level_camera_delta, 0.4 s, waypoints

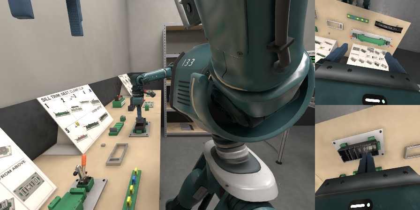R -111 290 802, 0 100 0, -2 0 -100, 2. L -160 -70 261, 0 100 0, -2 0 -100, 110. Base. Camera 386, -1 27 96, 100 2 0

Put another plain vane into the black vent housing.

R500502500500500500502 L500500500
